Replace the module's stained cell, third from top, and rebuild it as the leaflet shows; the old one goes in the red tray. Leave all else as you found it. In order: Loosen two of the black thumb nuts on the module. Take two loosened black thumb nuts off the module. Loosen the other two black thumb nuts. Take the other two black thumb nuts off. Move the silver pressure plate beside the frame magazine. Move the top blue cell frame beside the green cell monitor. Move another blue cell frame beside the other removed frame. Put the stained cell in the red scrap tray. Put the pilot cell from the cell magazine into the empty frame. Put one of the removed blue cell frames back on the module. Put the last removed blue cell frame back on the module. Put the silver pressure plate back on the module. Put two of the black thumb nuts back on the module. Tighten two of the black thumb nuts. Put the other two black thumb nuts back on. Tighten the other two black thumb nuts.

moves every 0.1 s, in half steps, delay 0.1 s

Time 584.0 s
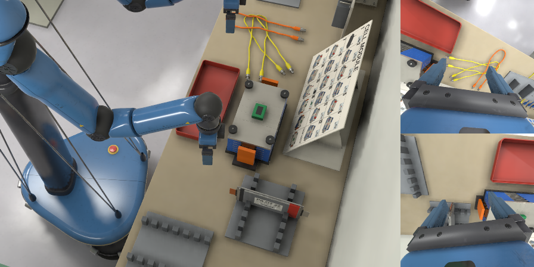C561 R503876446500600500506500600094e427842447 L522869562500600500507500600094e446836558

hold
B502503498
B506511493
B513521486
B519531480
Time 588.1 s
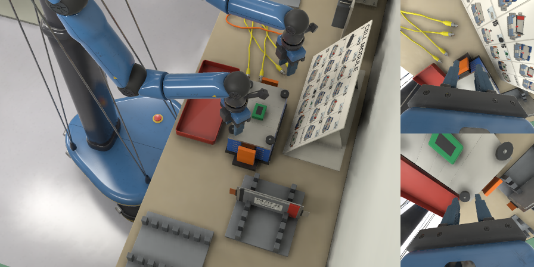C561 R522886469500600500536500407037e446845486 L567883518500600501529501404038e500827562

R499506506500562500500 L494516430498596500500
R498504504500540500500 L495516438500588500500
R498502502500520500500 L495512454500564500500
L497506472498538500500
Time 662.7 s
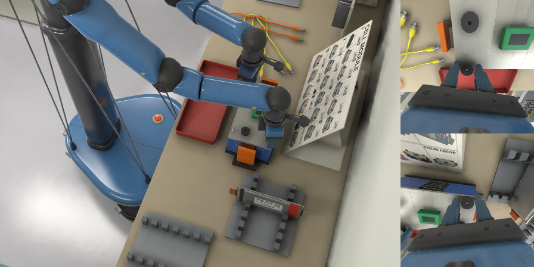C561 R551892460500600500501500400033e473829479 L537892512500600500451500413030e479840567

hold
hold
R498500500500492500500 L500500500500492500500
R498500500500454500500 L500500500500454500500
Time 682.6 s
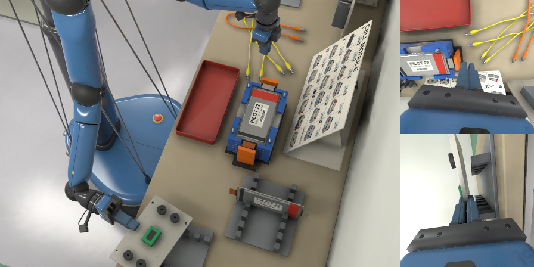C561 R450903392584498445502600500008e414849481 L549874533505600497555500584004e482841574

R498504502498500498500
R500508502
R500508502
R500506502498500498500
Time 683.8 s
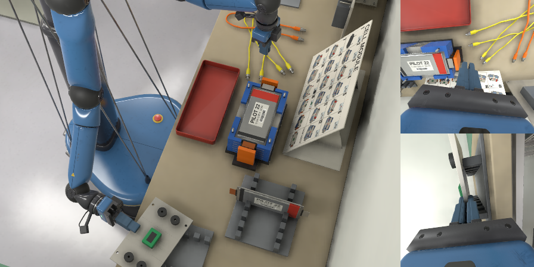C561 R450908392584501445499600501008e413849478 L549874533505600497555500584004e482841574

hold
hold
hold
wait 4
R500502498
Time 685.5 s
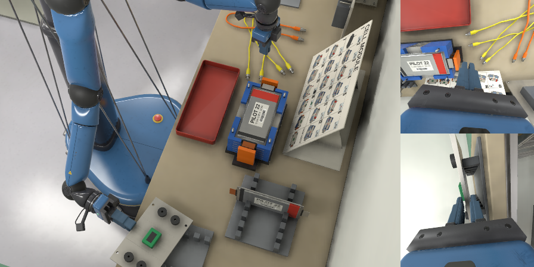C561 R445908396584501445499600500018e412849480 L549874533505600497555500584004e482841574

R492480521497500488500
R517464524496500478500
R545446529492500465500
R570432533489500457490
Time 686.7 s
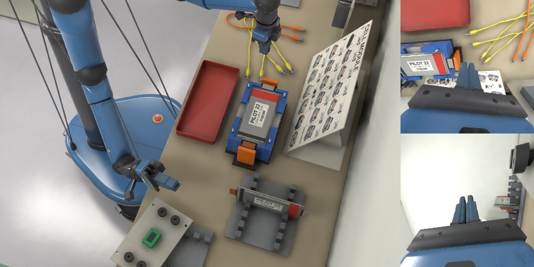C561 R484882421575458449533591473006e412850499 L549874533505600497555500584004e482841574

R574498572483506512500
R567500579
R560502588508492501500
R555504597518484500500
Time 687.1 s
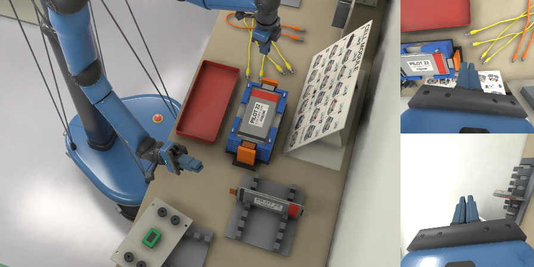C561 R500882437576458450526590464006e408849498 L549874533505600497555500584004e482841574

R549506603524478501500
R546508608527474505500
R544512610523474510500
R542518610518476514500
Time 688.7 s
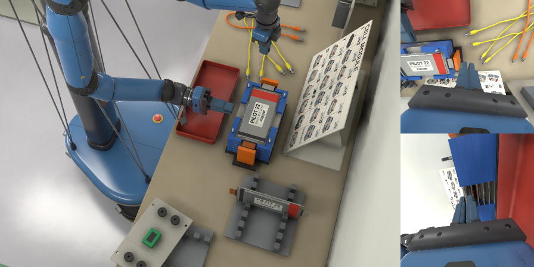C561 R523899493595500468500600500006e409850489 L549874533505600497555500584004e482841574

hold
R500498500
R502498500
R504500498
R508500497
R510498497
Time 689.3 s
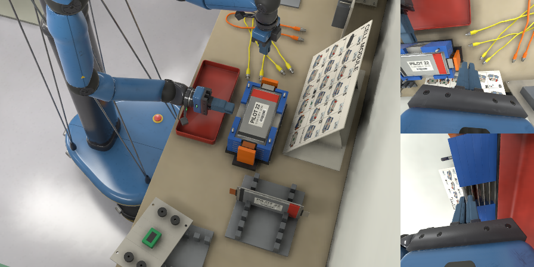C561 R524899493595500468500600500006e409850490 L549874533505600497555500584004e482841574

R510498497
R510500497
R510500497
R510498497
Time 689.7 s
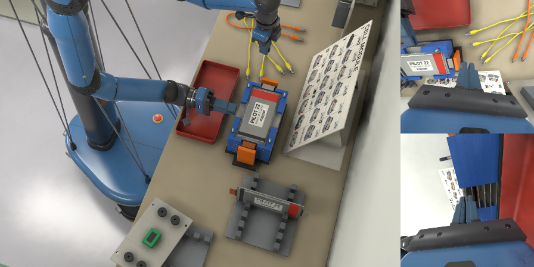C561 R526899492595500468500600500006e411850491 L549874533505600497555500584004e482841574

R510498497
R510500497
R510500495
R510500495
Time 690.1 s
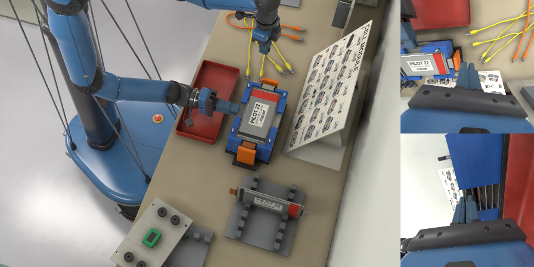C561 R528899491595500468500600500006e413850491 L549874533505600497555500584004e482841574

R512500497
R512500499
R510500497
R508500497
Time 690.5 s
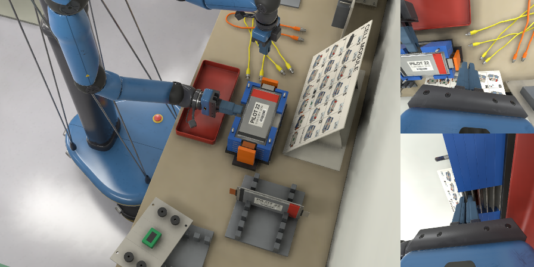C561 R531899490595500468500600500006e415850492 L549874533505600497555500584004e482841574

hold
R502500498
hold
hold
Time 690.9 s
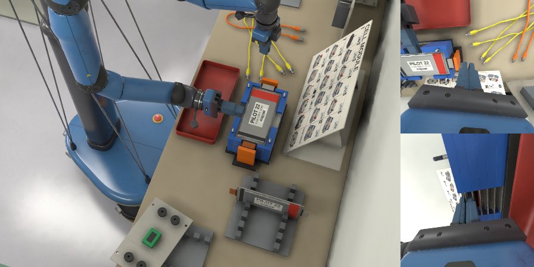C561 R532899490595500468500600500006e415850492 L549874533505600497555500584004e482841574

R500500500500500500494
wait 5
R500498500
hold
hold
R500496500500500498500
hold
R500492500
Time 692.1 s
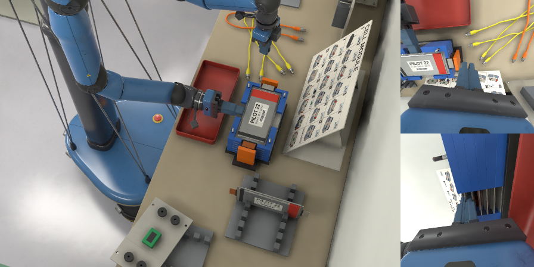C561 R532899490595500469500600500002e415850492 L549874533505600497555500584004e482841574

R500488500500500496500
R500484500
R500476500
R500470502
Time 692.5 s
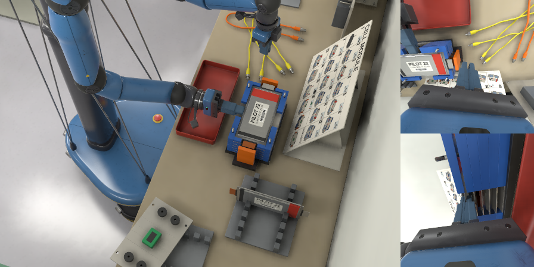C561 R532897490595500469500600500002e413850492 L549874533504600497555500584004e482841574

R500466502
R500460502
R498460500
R498462500
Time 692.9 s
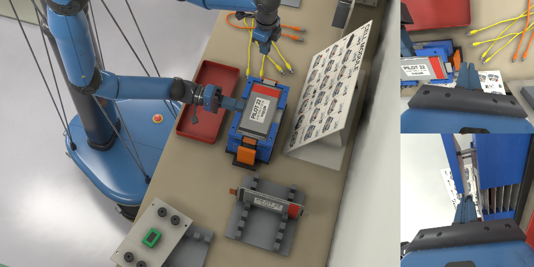C561 R532890490595500469500600500002e409850490 L549874533505600497555500584004e482841574

R498466500
R498474500
R500482500
R500488502
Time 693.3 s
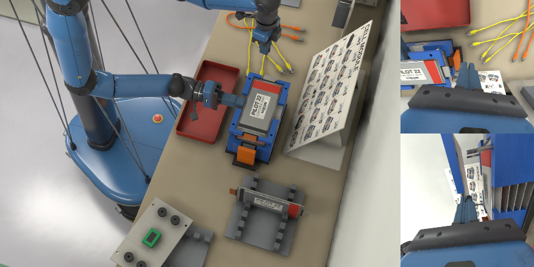C561 R532885490595500469500600500002e407849490 L549874533505600497555500584004e482841574

hold
hold
hold
R498494500497500494500
R498494498
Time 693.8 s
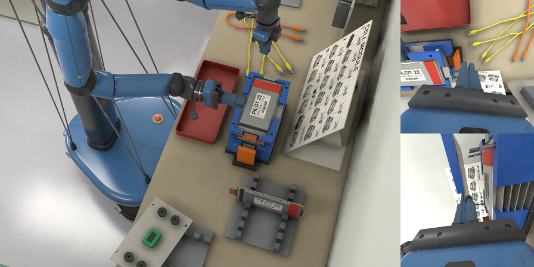C561 R532885490595500469500600500002e407849490 L549874533504600497555500584004e482841574

R495494487
R489494469500502496500
R478496444500506496500
R469496421500506496500
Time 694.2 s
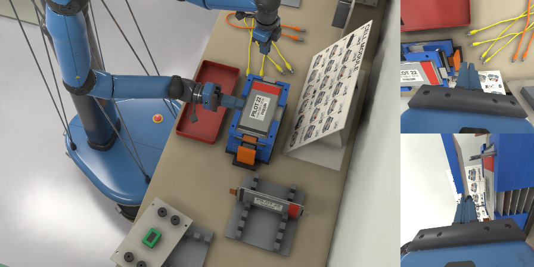C561 R531885485595499468501600500002e404849490 L549874533504600497555500584004e482841575

R466494407498506496500
R465496403498508496500
R467494403499510494500
R467494403499510494500
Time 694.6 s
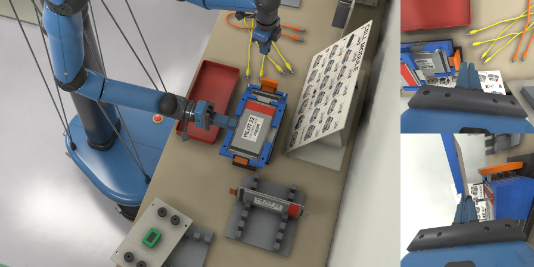C561 R523885464593499464501600500002e398848496 L549874533505600497555500584004e482841574

R468494405498508496500
R468494407498508496500
R466494405500508496500
R465494403500508496500
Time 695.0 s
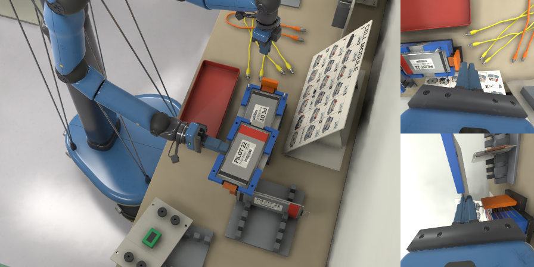C561 R516885443591498459502600500002e401848501 L549874533504600497555500584004e482841575

R467494403498508496500
R467494401498508496500
R467494401500506496500
R465494403500508496500
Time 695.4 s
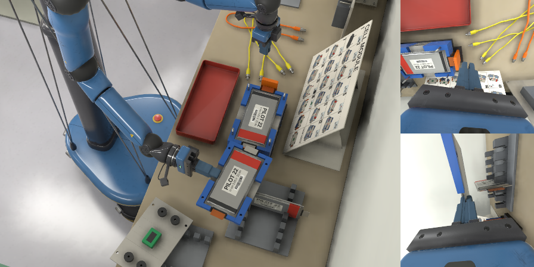C561 R509885421589499454501600500002e410849500 L549874533505600497555500584004e482841574

R465492403498508496500
R465492403498508496500
R467492403498508496500
R467494403498508496500
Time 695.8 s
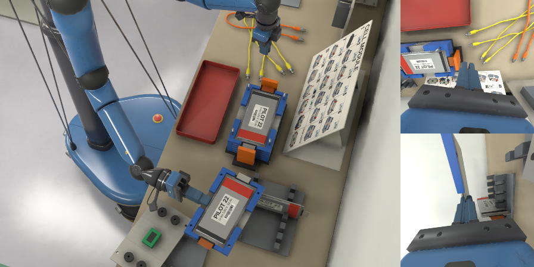C561 R502885399587498450502600500002e418850490 L549874533505600497555500584004e482841574

R464494409498508496500
R461496420
R452502449498504498500
R442504480498504496500
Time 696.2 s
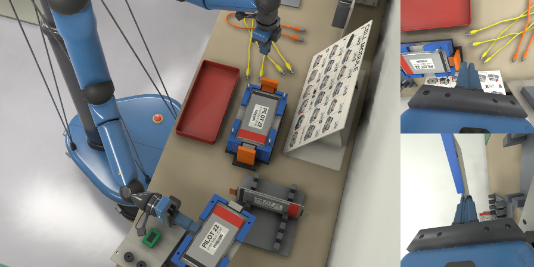C561 R494886380585498447502600499002e421849478 L549874532504600497555500584004e482841574

R433510509500504496500
R428512522
R428512526
R428512526
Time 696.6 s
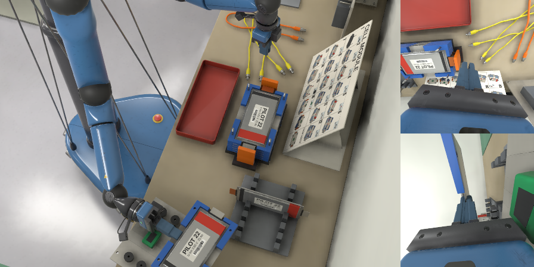C561 R478890382584498445502600500002e418849483 L549874533505600497555500584004e482841574

R428514524
R428516524
R430514524
R432514525
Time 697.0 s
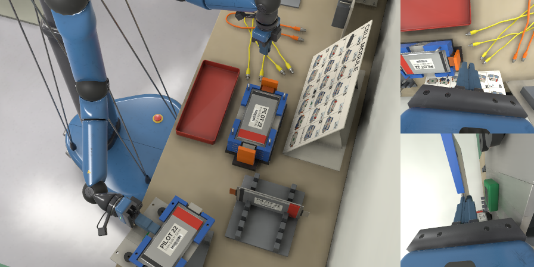C561 R462894387584498445502600500002e416850486 L549874533504600497555500584004e482841574

R444514520
R459514514
R481508508
R494502503
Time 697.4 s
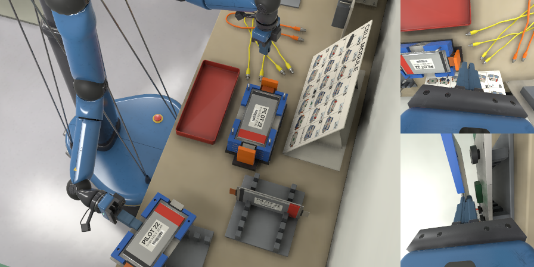C561 R451898391584498445502600500002e415850485 L549874533505600497555500584004e482841574

R500498500
R500496502
hold
R498494502496500496500
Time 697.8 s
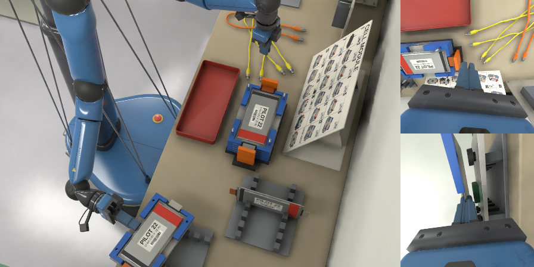C561 R451899391583498445502600500002e415850484 L549874533505600497555500584004e482841574

hold
hold
hold
hold
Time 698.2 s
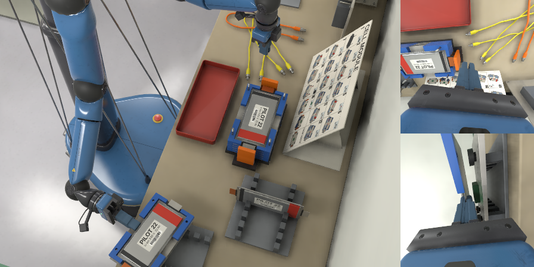C561 R451899391583498445502600499002e415850484 L549874533505600497555500584004e482841574

hold
R500492504
hold
hold
hold
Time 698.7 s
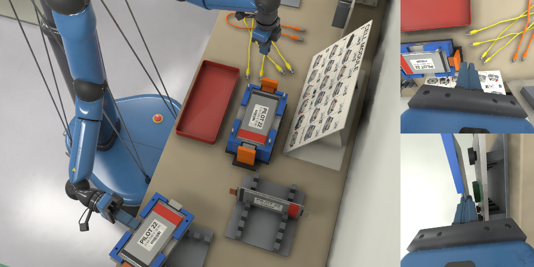C561 R451899391583498445502600499002e415850485 L549874533505600497555500584004e482841574

R508492499498496496500
R518490500498494498500
R530490499498490498500
R538492500500488498500
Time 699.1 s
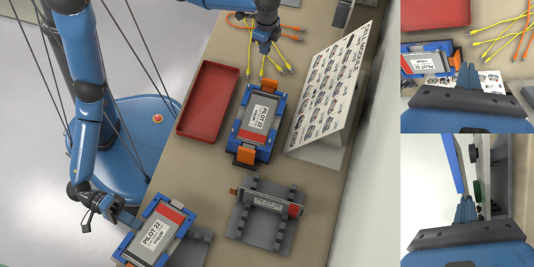C561 R455898391586498449502600499002e415849483 L549874533505600497555500584004e482841574

R534494500500490498500
R524498501498492496500
R510498501
R502498500
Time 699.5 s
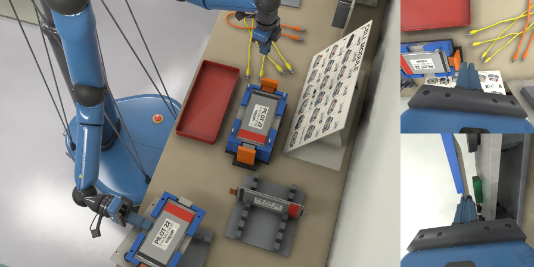C561 R461898391589498454502600500002e415849479 L549874533505600497555500584004e482841574

hold
R498496502
hold
hold
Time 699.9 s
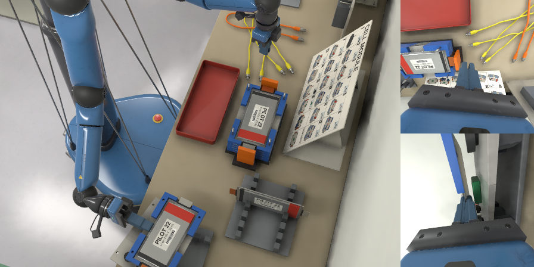C561 R461899391589499454501600500002e415849479 L549874533505600497555500584004e482841574

R500496502
R500500502
R500506502500498498500
R500508502
R498508502
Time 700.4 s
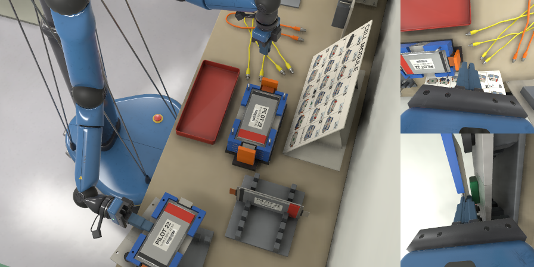C561 R461900391589499455501600500002e415849477 L549874533505600497555500584004e482841574

R500512502
R500514502502500502500
R500516502
hold
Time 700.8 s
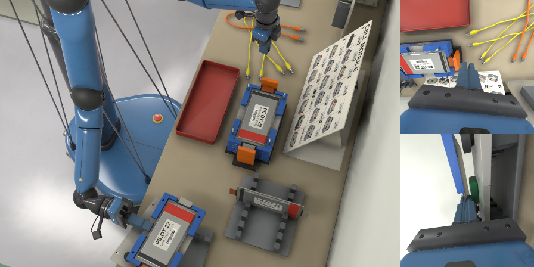C561 R461900391589498455502600499002e415848476 L549874533505600497555500584004e482841575

R500518502505500506514
R500520502505500506508
hold
hold
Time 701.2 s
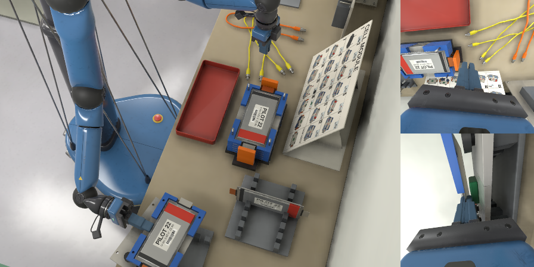C561 R461900391589499455501600499002e415848476 L549874534505600497555500584004e482841575

hold
hold
hold
hold
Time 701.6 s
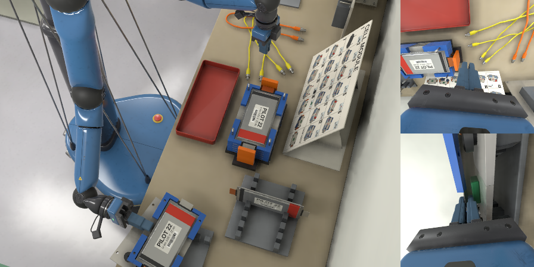C561 R461899391589498455502600499008e415848476 L549874534505600497555500584004e482841575

R500526502505502506495
hold
hold
hold
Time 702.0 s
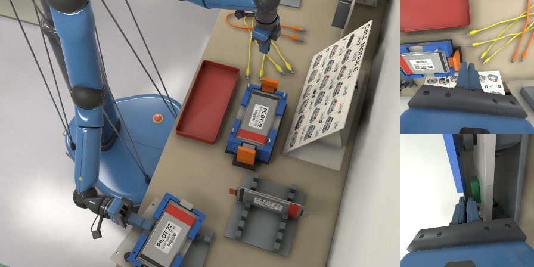C561 R461899391589497455502600499008e415848476 L549874534505600497555500584004e482841574

hold
R498520502502500504500
R498518502
R500516502
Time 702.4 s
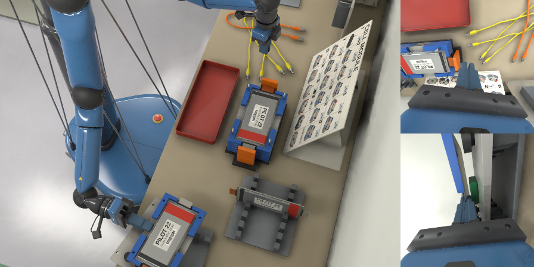C561 R461900391589499455501600499002e415848476 L549874533505600497555500584004e482841574

R500512502
R500506502
R500498502
R500492502
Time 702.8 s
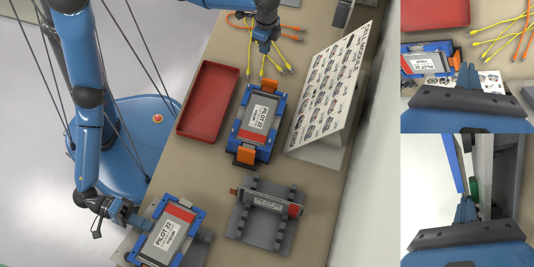C561 R461900391589500455499600500002e415849479 L549874533505600497555500584004e482841574

R500486502
R498482502
R498486502
R498488502
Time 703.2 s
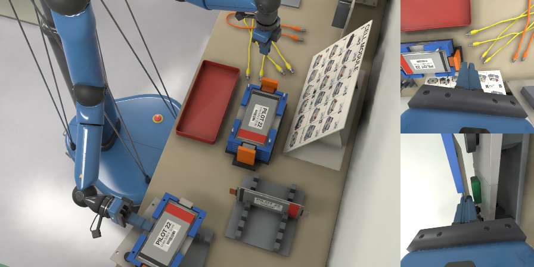C561 R461899391589502455498600501002e415849481 L549874532505600497555500584004e482841574

R500492502497500494500
hold
hold
R494496501498502496500
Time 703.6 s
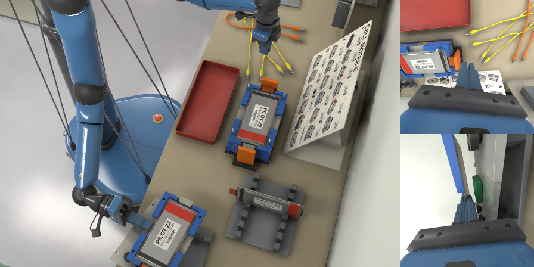C561 R461898391589501455499600501002e415849481 L549874533505600497555500584004e482841574

R488496501497504494500
R478496504497506494500
R470498503497508494500
R468500501495510494500
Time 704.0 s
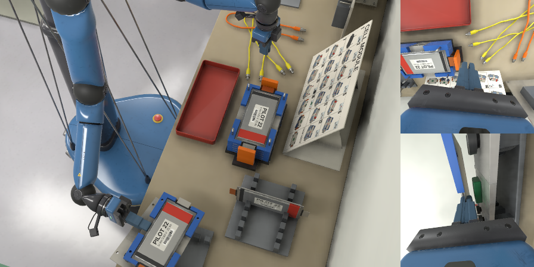C561 R458898391587500452500600500002e415849482 L549874533505600497555500584004e482841574

R468500501495510494500
R474504503497508494500
R482506504498506496500
R490508503
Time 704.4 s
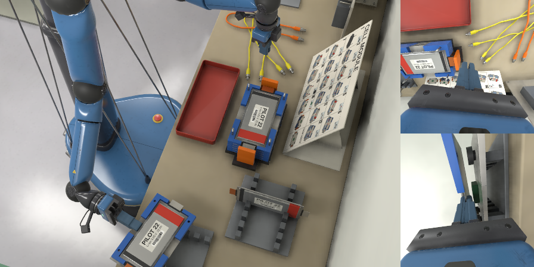C561 R451900391584498446502600499002e414849483 L549874533505600497555500584004e482841574

R496508502
R500504500
R500500500500500498500
R500498502
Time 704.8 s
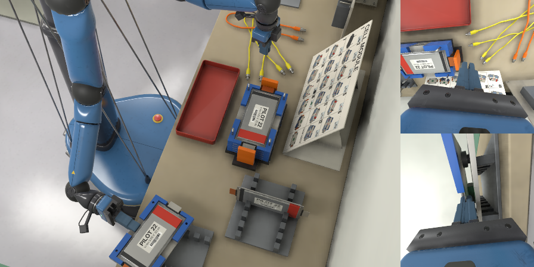C561 R450902391583498445501600499002e414849481 L549874533505600497555500584004e482841574

R500496504500500500500
hold
R500500502500500502508
hold
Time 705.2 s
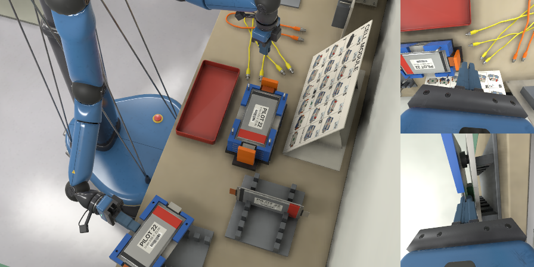C561 R450903391583500445500600500002e414849482 L549874533505600497555500584004e482841574

hold
hold
hold
hold
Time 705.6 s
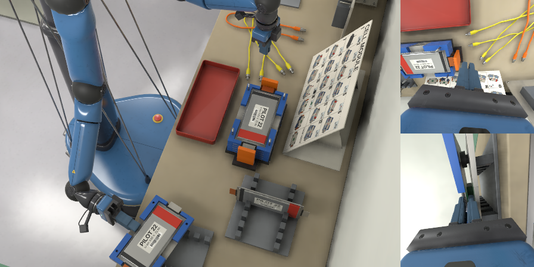C561 R450903391583501445499600500009e414849482 L549874533505600497555500584004e482841574

hold
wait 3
R500502500
hold
hold
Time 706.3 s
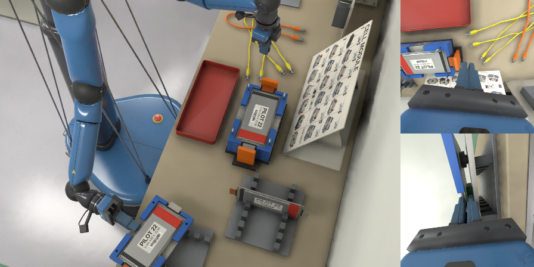C561 R450903391583501445499600500009e414849482 L549874533505600497555500584004e482841574

R500500500
hold
R498500500
R494500503
R489500507
R481500514
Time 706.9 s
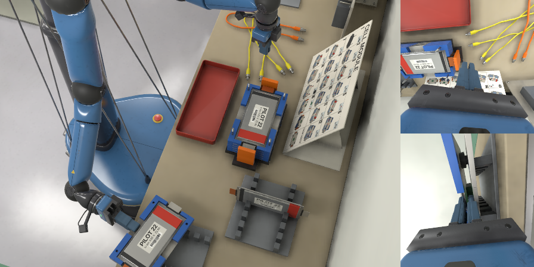C561 R449903392583501445499600500009e414849482 L549874533505600497555500584004e482841574

R472498519
R470498521500500498500
R475496525498500496500
R493484527487498489500
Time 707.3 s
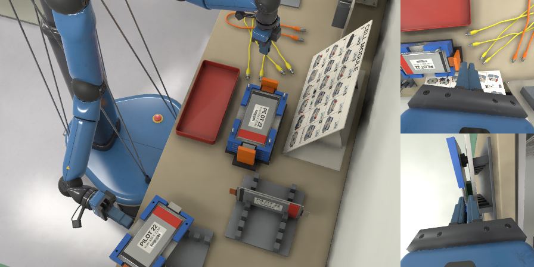C561 R443903396583499445501600499009e414850485 L549874533505600497555500584004e482841574

R515468531478498480500
R544452535469500473500
R565440545464502468503
R576438550468504467503
